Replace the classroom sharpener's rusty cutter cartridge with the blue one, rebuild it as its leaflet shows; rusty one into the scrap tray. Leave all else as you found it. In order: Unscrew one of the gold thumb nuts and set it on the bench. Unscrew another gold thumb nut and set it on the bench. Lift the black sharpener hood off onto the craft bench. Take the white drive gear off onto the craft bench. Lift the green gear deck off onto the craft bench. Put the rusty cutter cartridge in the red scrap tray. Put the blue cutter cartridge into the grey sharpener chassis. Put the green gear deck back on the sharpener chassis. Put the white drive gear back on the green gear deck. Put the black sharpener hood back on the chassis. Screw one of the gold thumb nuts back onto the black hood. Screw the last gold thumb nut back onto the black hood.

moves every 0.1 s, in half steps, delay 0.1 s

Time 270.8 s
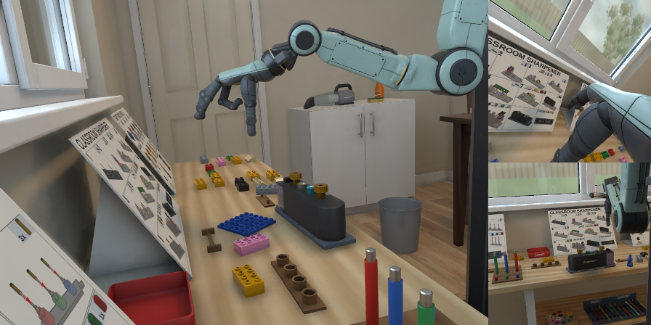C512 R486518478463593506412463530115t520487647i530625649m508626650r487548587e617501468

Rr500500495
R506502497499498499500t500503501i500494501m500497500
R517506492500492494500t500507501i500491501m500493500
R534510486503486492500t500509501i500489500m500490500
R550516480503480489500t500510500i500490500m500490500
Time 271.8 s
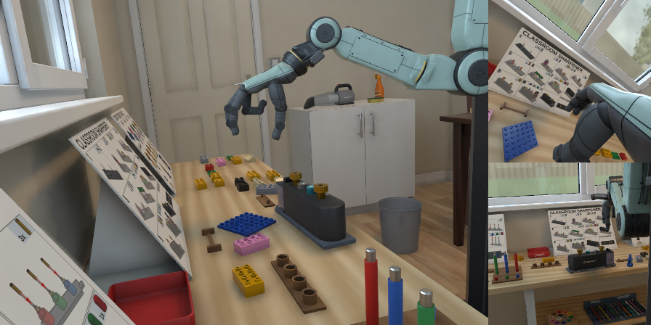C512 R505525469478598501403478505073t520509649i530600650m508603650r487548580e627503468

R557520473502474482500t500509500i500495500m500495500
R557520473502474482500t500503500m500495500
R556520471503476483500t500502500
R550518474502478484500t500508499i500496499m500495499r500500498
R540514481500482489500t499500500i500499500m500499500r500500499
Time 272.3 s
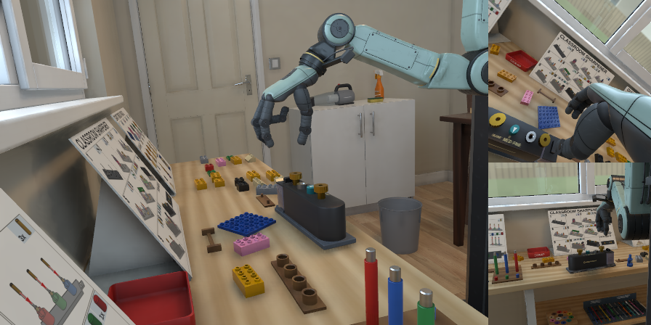C512 R521530461493600500402493481055t520519649i530593650m508593650r487548580e633503468

R526508489500490492500t500499500
R510504496r500500501
Rm500501500
hold
hold
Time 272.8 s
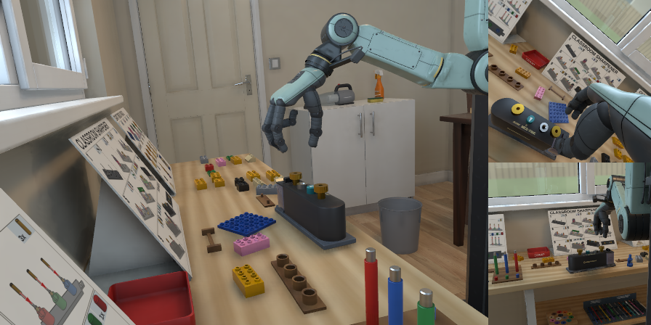C512 R526532459498600500403498475054t519520649i530593650m508593650r487548580e635503467

R501500496500506500500
R503502489500512500500
R505502482500520500500
R506504480500528500500
R507506479501530501500
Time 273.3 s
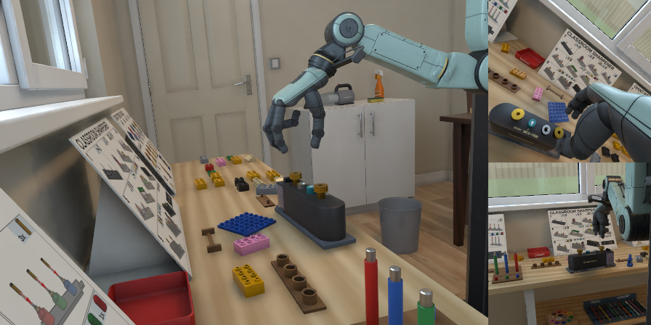C512 R527532456498600500401498487054t520519649i530593650m508593650r487548580e637503468

R508506476501530501500
R508504476500530500500
R506504477500528500500
R506506477500528500500
R506506477500530500500
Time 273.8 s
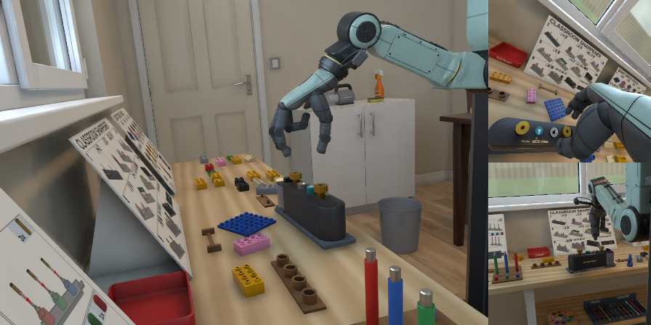C512 R528534450497600502401497515054t520519649i530593650m508593650r487548580e639503469

R506504477500530500500
R506504477500528500500
R506506477499528499500
R506506477499528499500
R506504477500530500500
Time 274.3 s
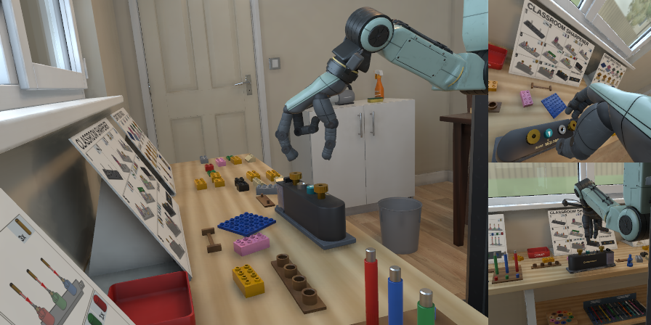C512 R530535444498600502410497543054t520519649i530593650m508593650r487548580e635503468

R508506476500530500500
R508506476500528500500
R506504477500528497500
R506504477500530497500
R506504477500530500500
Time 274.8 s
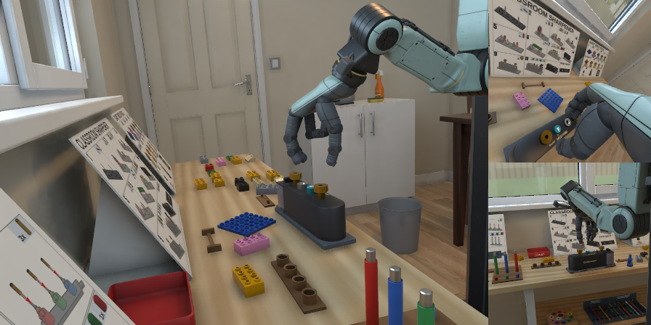C512 R532537438498600502425497567054t520519649i530593650m508593650r487548580e629503464

R508504476500528500500
R506504477499526499500
R503502483500522497500
R504502487501516499500
R502502493500510500500
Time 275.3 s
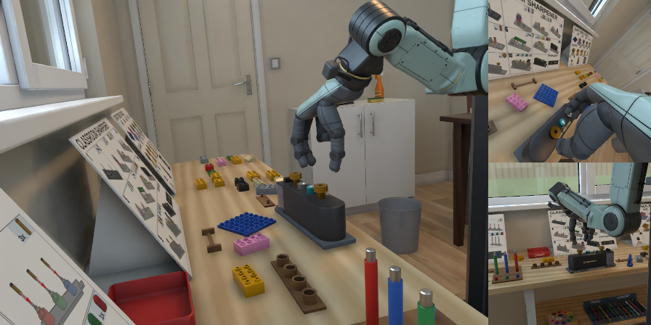C512 R533538432499600503444497583054t520519649i530593650m508593650r487548580e621502459

hold
hold
R500502500500492500500t500502500i500498500m500498500
R499506499500486500500t500505500i500495500m500495500
R500512497499478499500t500505500i500495500m500495500
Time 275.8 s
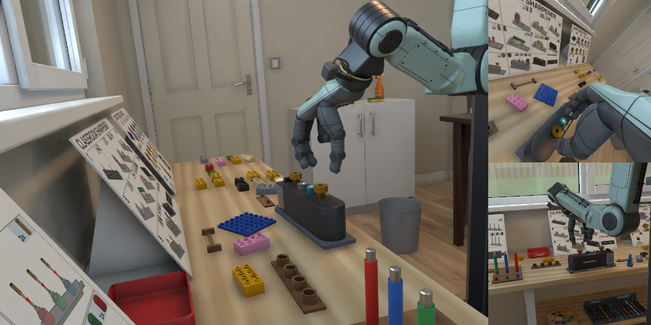C512 R533538432499600503443497582052t520520649i530591650m508592650r487548580e621502458

R500514497500472500500t500505500i500495500m500495500
R499514499500472500500t500504500i500494500m500495500
R497516497500472500500t500504500m500495500
R499516496499470501500t499500500i500499500m500499500
R500516497499472501500t500509499i500495499m500496499r500500499
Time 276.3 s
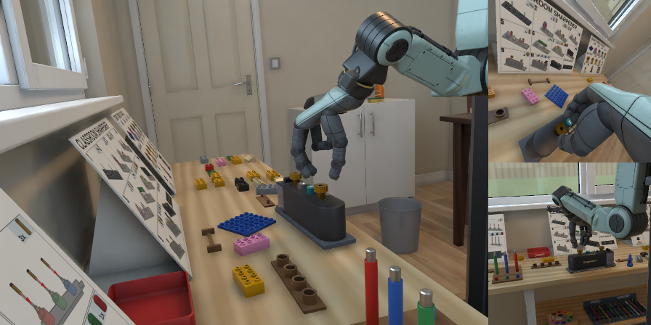C512 R533542431499600503424498565036t520527649i530583650m508583650r487548580e626502462

R500516497499478501500t500501500i501500500m500499500r500501500
R500518500500486500500t500503500i500498500m500498500
R500520500t500498500i500502500m500501500
R499520499t500499500m500501500
R500518500r500499500
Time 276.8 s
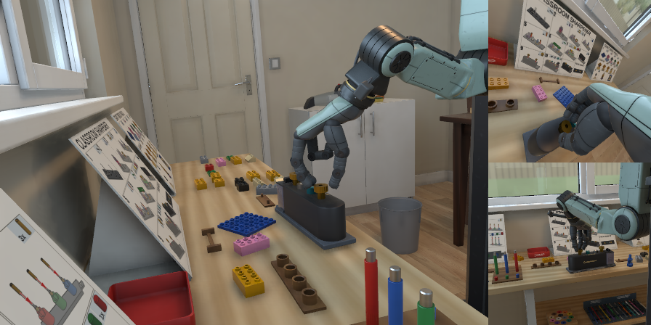C512 R533547430499600502415498553032t519530648i531581650m508582649r487549580e630503465

R500512500
R500506500
hold
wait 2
Rt500503500i500497500m500497500
Rt500505500i500496500m500496500
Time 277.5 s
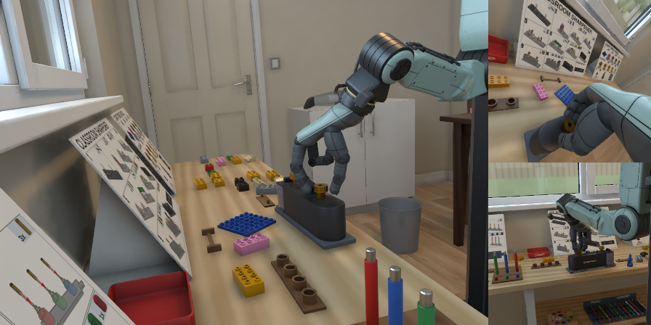C512 R533550430499600502416498554033t519530648i531582650m508582649r487548580e631503465

Ri500496500m500496500
Rt500504500i500496500m500496500
Rt500503500i500496500m500496500
Rt500503500i500496500m500501500
Rt500505499i500498499m500497499
Rt502519494i499492497m499490496r500501497
Rt503525491i498488496m499487495r500500496
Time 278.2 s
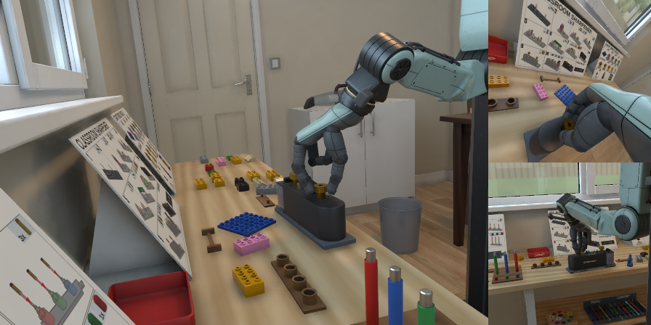C512 R533550430499600502416498554022t520536649i531576650m508578650r487548580e631503465

hold
Rt502524492m500487495r500500497
R501498501500496500500i498489497r500500497
R501498501500490500500r500500497
R501498501499482501500r500501497
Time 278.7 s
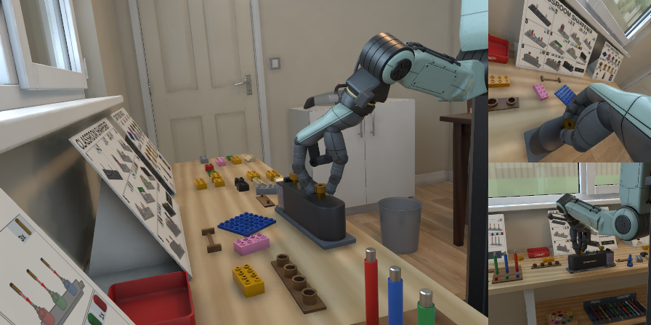C512 R533550430499600502415498552018t520538648i531575649m508576649r487549574e631503466

R500498500499474501500t502525491i498487496r500501497
R500498500500470500500t501527489i498486495m499486494r500501497
R500498500500468500500t501528489r500501497
R500498500500468500500t501529489i497485495m499485494
R500498500499468501500t501532487i497485494m500485493r500501498
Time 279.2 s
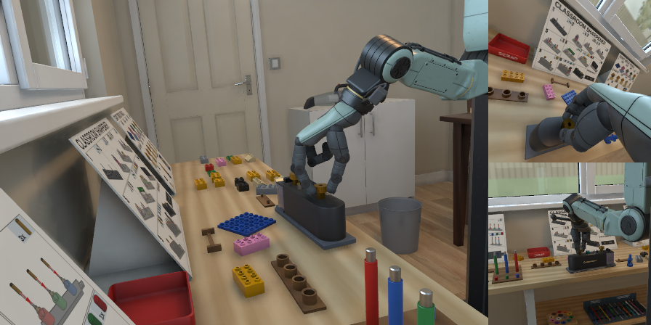C512 R533550430498600502405498530017t521538648i531574649m508575649r487550569e636503469

R500498500499468501500t501533486i497483494m500484493r500502499
R500498500500468500500
R500498500500472500500
R500498500499480501500
R500498500499488501500
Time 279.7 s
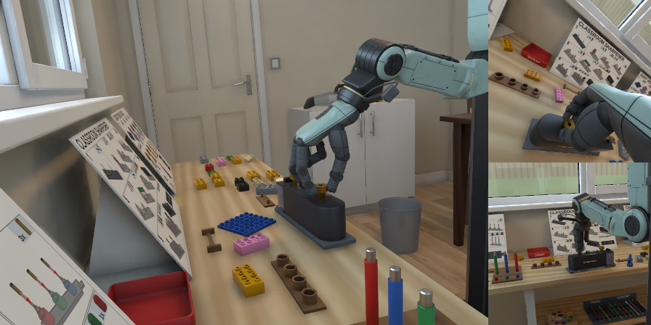C512 R533550430498600501400498501017t521539648i530574649m508575649r487552568e641503471

R499498499500494500500
hold
hold
R500498500500492500500
R501500499500484500500
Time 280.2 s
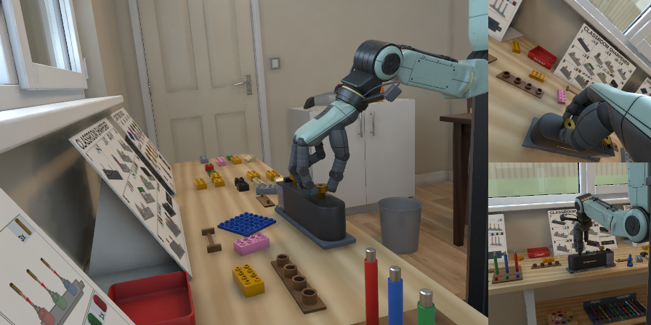C512 R533550430498600501400498495017t521539648i530574649m508575649r487552568e641503471

R501500499500474500500
R501498499500466500500t500533486i498484494
R500498500500464500500
R500498500500462500500
R500498500500462500500
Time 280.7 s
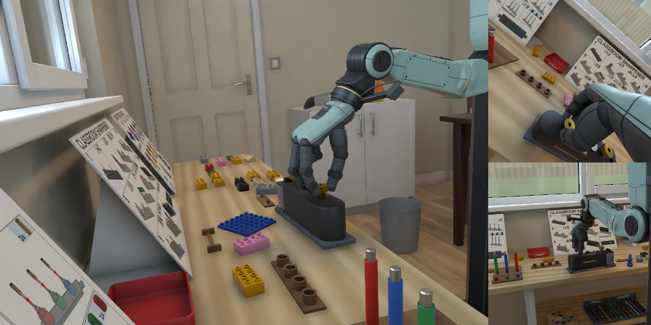C512 R533550430497600501405498470017t520539648i531574649m508575649r487552568e642502470

R500498500499464499500
R500498500499464499500
R500498500500462500500
R500498500500462500500
R500498500500464500500
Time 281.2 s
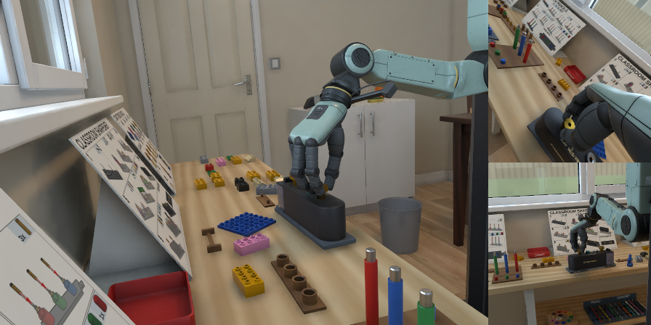C512 R534550430497600499422497438017t520539648i531574649m508575649r487552568e639503468

R500498500500464500500
R500498500499462499500
R500498500500462497500
R499498499501464499500
R499498499500464500500
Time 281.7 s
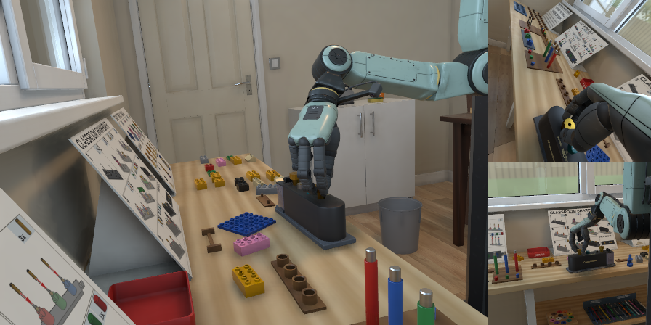C512 R534550431498600498448497414017t520539648i531574649m508575649r487552568e631503467

R499498499500462500500
R499498499501462499500
R499498499501464499500
R499498499499464499500
R499498499499462499500
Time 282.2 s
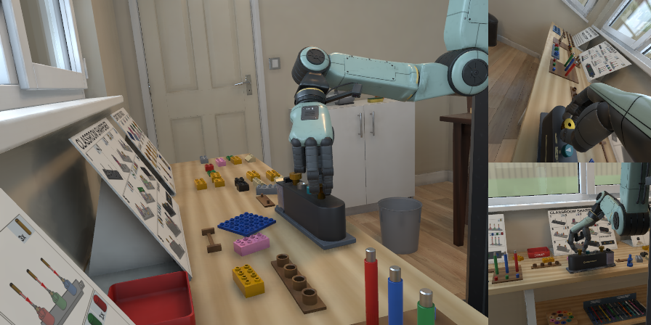C512 R534550431498600498482498402017t520539648i531574649m508575649r487552568e620502467

R499498499501462499500
R499498499501464499500
R499498499501464499500
R499498499501462499500
R499498499500462500500
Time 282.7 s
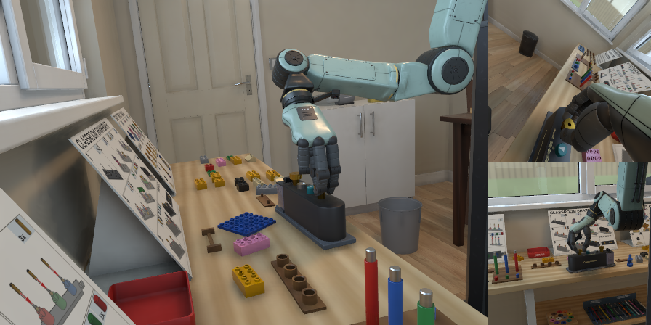C512 R534550431499600497517497402017t520539648i531574649m508575649r487552568e609500466

R499498499500464500500
R500498497501472499500
R500498497501480499500
R500498497501488499500
hold
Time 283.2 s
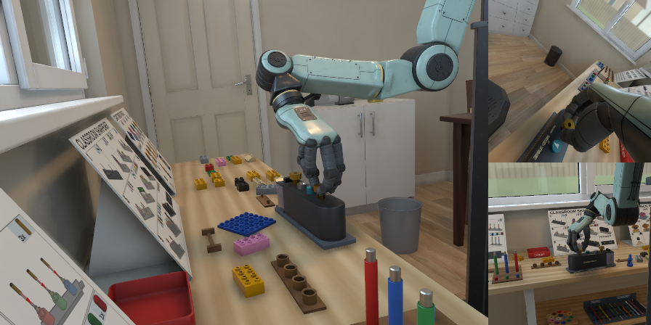C512 R534550431500600497545497411017t520539648i531574649m508575649r487552568e601497465

hold
R500496497
R500492497
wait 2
R499496499t500526491i498488496m500487495
R500500500t500509498i499496499m500496499
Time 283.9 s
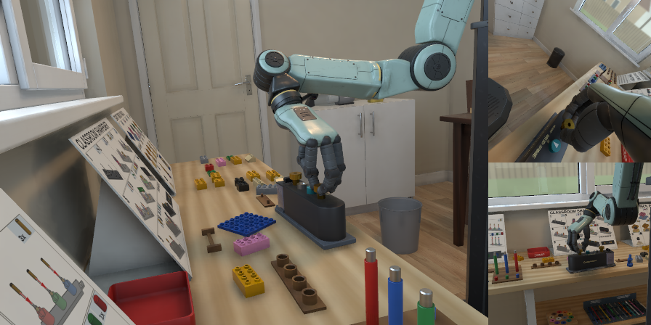C512 R534549431501600497547497412017t520539648i531574649m508575649r487552568e600497464

Rt500499500i500501500m499500500
Rm500500499
Rm500501500
Rt500500499i500501500m500501500
Rt500498500i500503500m500503500
R501498499t500493500i499507500m500507500r500498503
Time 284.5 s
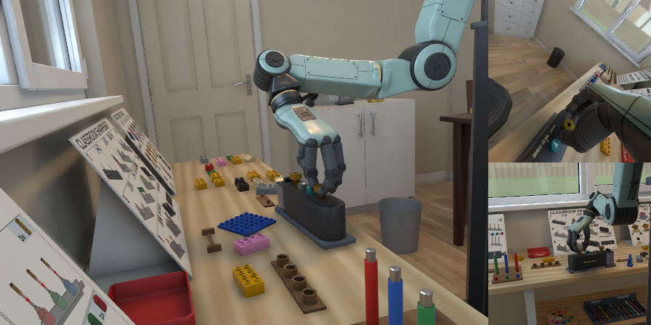C512 R533549431501600497547497412022t520536648i532576650m507577650r487552568e600497464

R500492497t500491500i499509500m501508500r500497507
R500490497500508500500t500494500i500506500m501504500r500497508
R501494499500522500500i500502500r500499507
R503500500500540500500r500500505
R500500500500560500500r500500503
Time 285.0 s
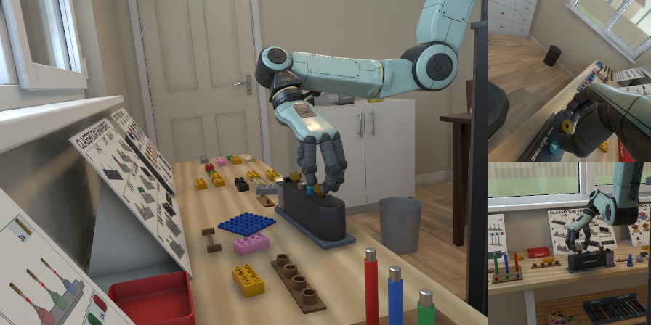C512 R534548431501600498540498408038t520528648i531585650m508585650r487549576e602498465

R500500500500572500500
R501500501500574503500
R503500500500574503500
R501500499499574501500
R500500500499574501500
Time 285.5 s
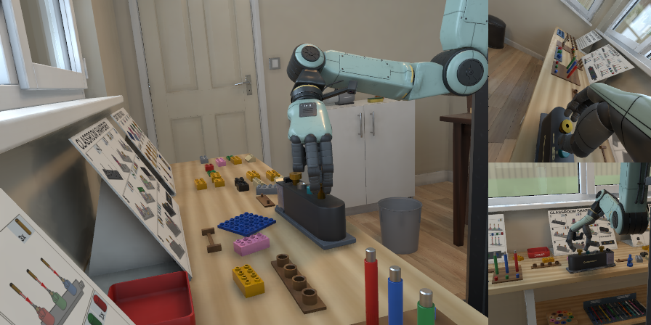C512 R533548430499600498477498403038t520527648i531585650m508585650r487549579e621502467

R500500500501572501500
R500500500501568501500
R500500500500562503500
R500502500500558503500
R500500500501556501500
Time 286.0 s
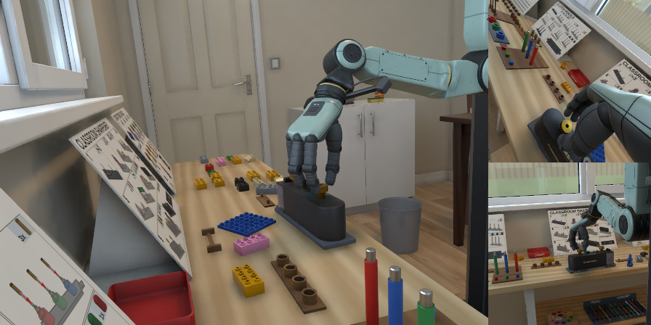C512 R533548430498600499422498438038t520527648i531585650m508585650r487549579e637503468

R500500500501554501500
R501500499501552501500
R501500499500554500500
R500500500500554500500
R500500500501554501500
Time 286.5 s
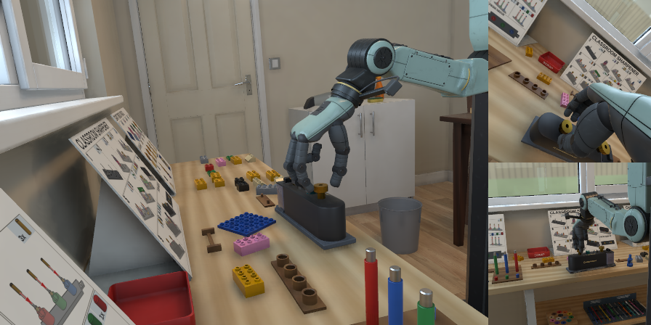C512 R533548430498600500401498485038t520527648i531585650m508585650r487549579e642502471

R499500499501556501500
R499500499500560500500
R500500500500564497500
R500500500500570497500
R499502499501574499500
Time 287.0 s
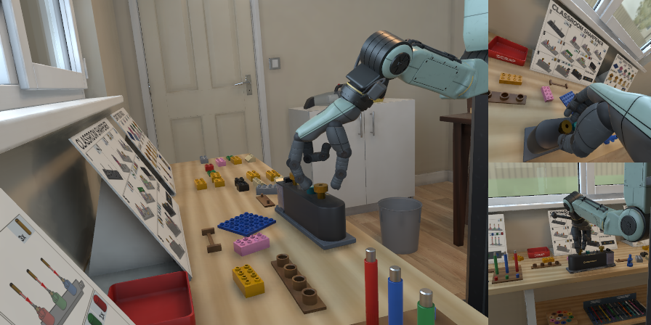C512 R533548431498600501408497540038t520527648i531585650m508585650r487549579e634503468

R499502499501574499500
R501500499501564499500
R501498499500548497500
R500502497500530497500
R500506497
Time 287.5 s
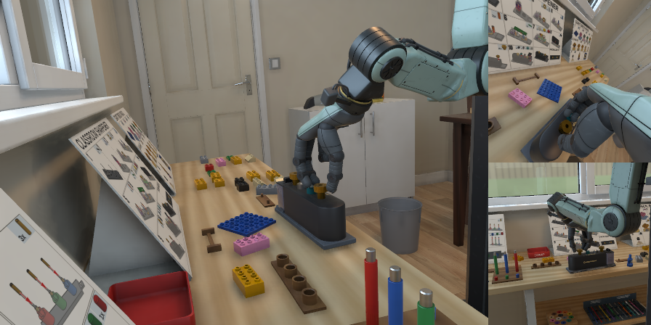C512 R533548431498600502449497586038t520527648i531585650m508585650r487549579e621502458

R500508497
R501506499
hold
hold
Rt500499500i500501500
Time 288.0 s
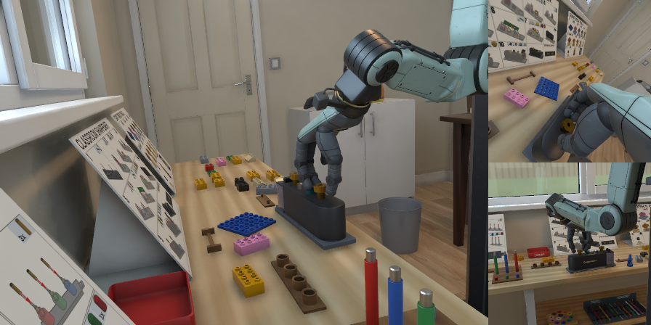C512 R533549430499600502453498588038t520527648i531585650m508585650r487549579e619501456

Rt500503500i500497500m500496500
Rt500504500i500496500m500495500
Rm500495500
Rt500503500i500496500m500495500
Rt500503500i500496500m500495500
Ri500496500m500495500
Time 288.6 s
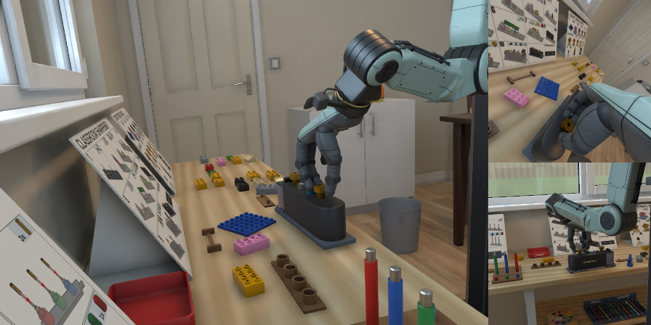C512 R533549431499600502453498588028t520532648i531580650m508578650r487549579e619501456

Rt499503501i500496501m499500500
Rt499503500i500496500
Rt500504500i500501500m500501499
Rt500505500
R500500500t500499500i500498500
Rt501511497i499491498m500493498r500500499
Rt502523492i498485496m499488496r500500496
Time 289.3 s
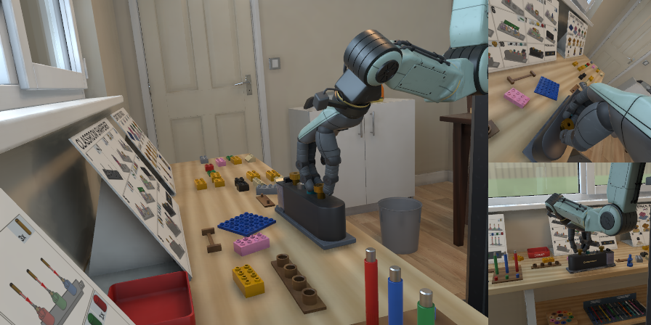C512 R533549430500600502453498588022t519536649i531578650m508578650r487549579e619501456

Rt503525491i498486495m499488495
R500500500t503525491i498486495m499488495r500500496
Rm500489496r500500497
Ri497487496r500500497
Rt503525491r500501497
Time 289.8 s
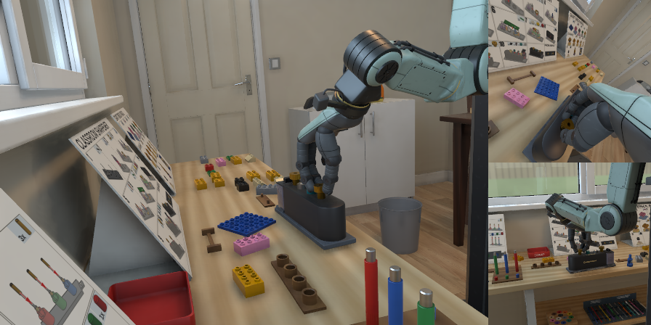C512 R533549431499600502453498588017t519538648i532574650m508575649r487549574e619501456

Rt503527490i497486495m499488495r500501497
R500498500500496500500
R500498500500488500500t504528490i497485495m499487495r500501497
R500498500500478500500
R500496500500468500500t504530488i497484494m500487494r500501498
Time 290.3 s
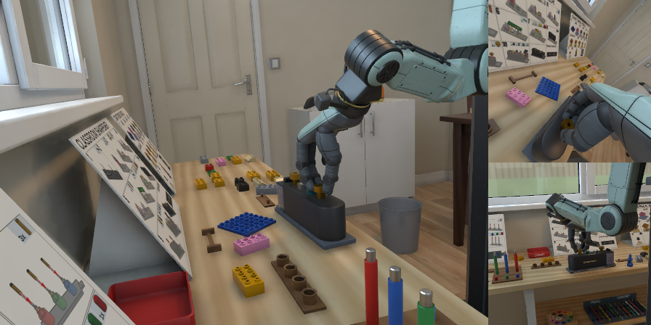C512 R533549430500600503450497586017t519538648i531574650m507574649r487550569e620501457

R500498500500464500500t503531488i498483494m500487494r500501499
R500498500499464501500t503534485i497481493m500485493
R500496500499462501500t503535485i497481493
R500496500500462500500
R500498500500464500500t502534485
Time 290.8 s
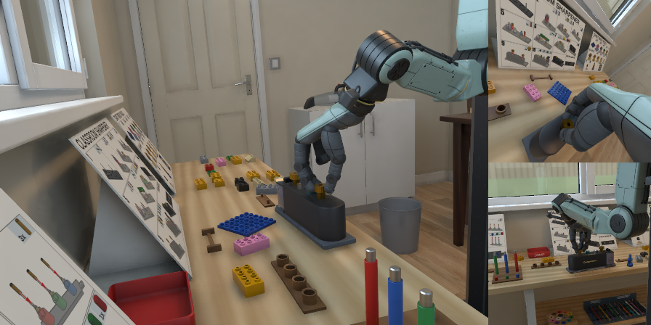C512 R533549430499600502424498565016t521539648i531575650m507574649r487551567e628503463

R501498501499464501500
R501496501499464501500
R500496500499464501500
R500496500500462500500
R500496500500462500500
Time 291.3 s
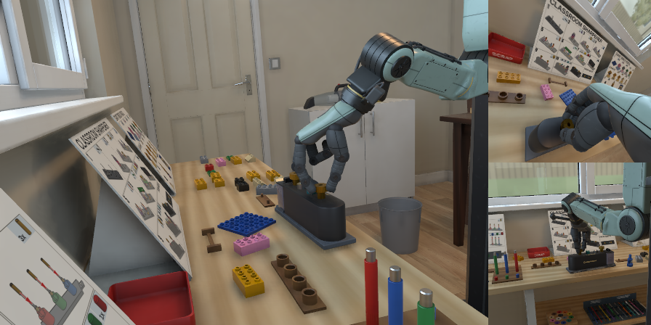C512 R533549430498600502406498535016t520539648i531574650m507574649r487551567e635503469

R500498500499464501500
R500498500499464501500
R500496500500464500500
R499496501500464500500
R499496501499462501500
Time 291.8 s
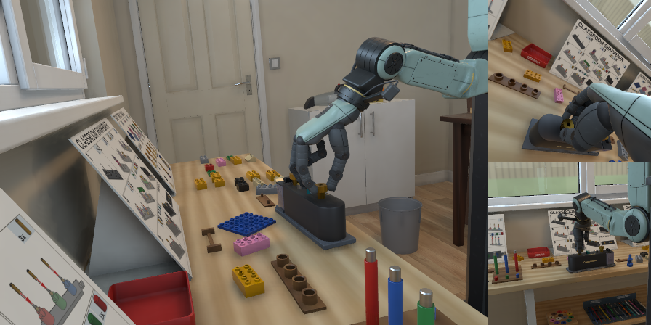C512 R533549430498600501400498500016t520539648i531574650m507574649r487551567e641503471

R500496500499462501500
R500496500500464500500
R500496500500464500500t501534486
R500496500500462500500
R500496500500464500500
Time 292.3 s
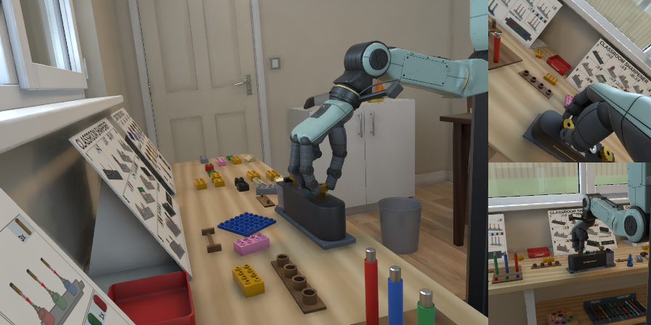C512 R533549430497600500406497465016t520539648i531574650m507574649r487551567e642502470

R499496501499464499500
R499496501499462499500
R500496500500462500500
R500496500500464500500
R499496501500464500500
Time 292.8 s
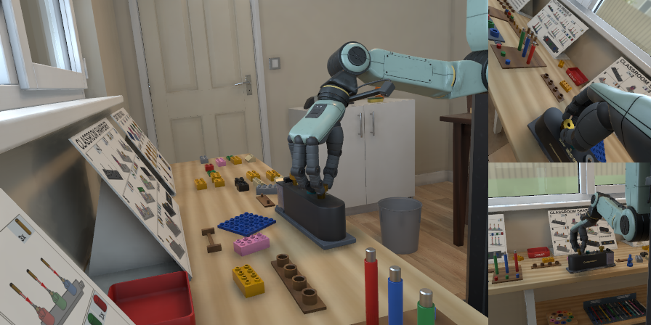C512 R533549430497600499425497434016t519539648i531574650m507574649r487551567e638503468

R499496501501462499500
R499496501501462499500
R499496501500464500500
R499496501500464500500
R500496500501464499500
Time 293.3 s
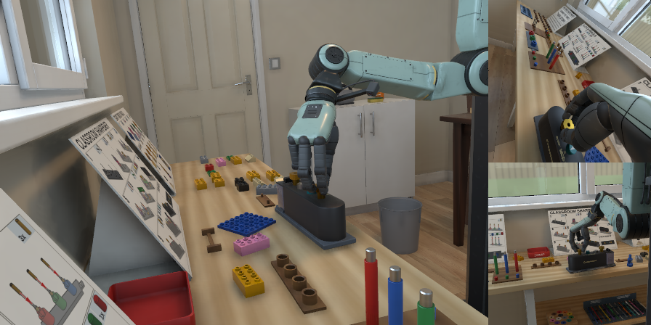C512 R533549431497600498452497412016t519539648i531574650m507574649r487551567e629503467

R500496500500462497500
R499496501500462497500
R499496501500464500500
R500496500500464500500
R500496500501462499500
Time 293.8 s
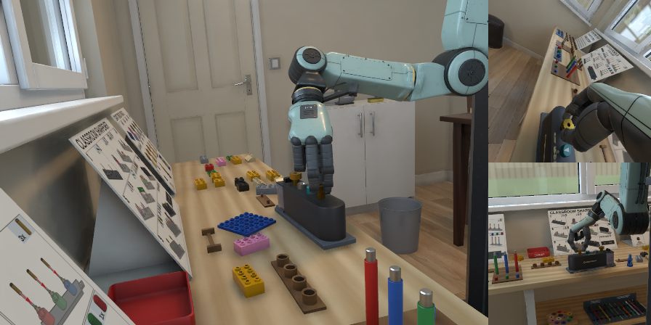C512 R534549431498600497486497401016t519539648i531574650m507574649r487551567e619502467

R500496500501462499500
R500496500501464499500
R500496500501464499500
R500496500501462499500
R500496500501462499500
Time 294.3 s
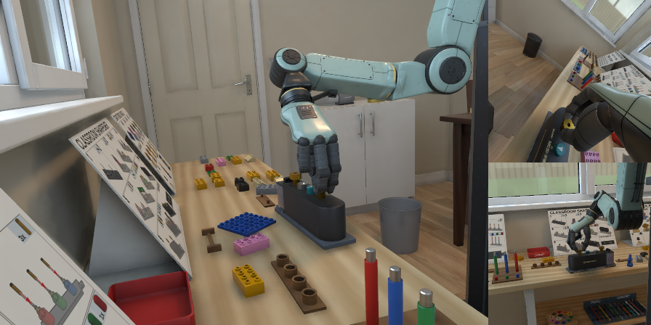C512 R533549431499600497521497402016t519539648i531574650m507574649r487551567e608500466

R500496500501468499500
R500496500500476500500
R500496500500486500500
hold
hold
